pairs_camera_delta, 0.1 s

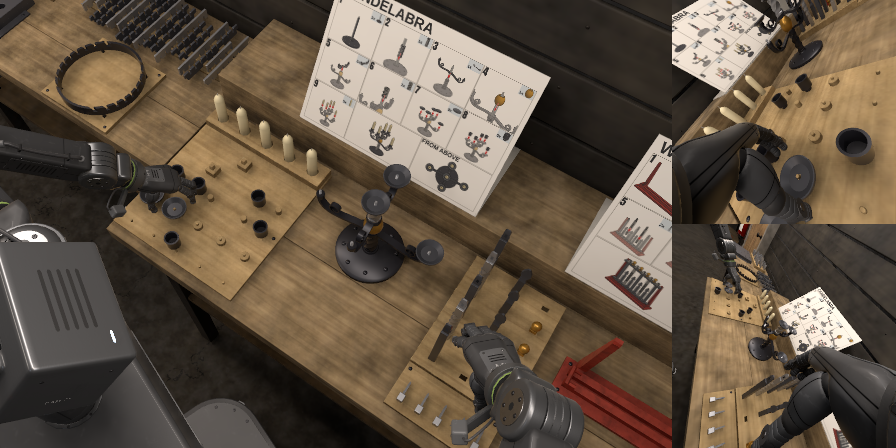R 183 205 871, -1 46 89, -18 -87 45, 81, tips 13 -10 103, 18 89 104, 3 89 105, -11 90 102, -24 88 86. L -338 -43 1322, 0 46 89, -94 31 -16, 67, tips 12 0 105, 20 -79 105, 5 -79 106, -8 -33 56, -18 -33 50. Base. Camera 1190, 1 -46 -89

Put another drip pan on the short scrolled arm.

R: position x=+0 y=+0 z=+0 rotation rx=+0.1 ry=-0.1 rz=+0.0 | L: position x=-1 y=+3 z=+5 rotation rx=+0.1 ry=-0.2 rz=+0.1 grip=-1 thumb thumb_x=+0 thumb_y=+0 thumb_z=+0 index index_x=+0 index_y=+1 index_z=+0 middle middle_x=+0 middle_y=+0 middle_z=+0 ring ring_x=+0 ring_y=+0 ring_z=+0 little little_x=+0 little_y=+0 little_z=+0 | base forward=+0 left=+0 turn_left=+0.0
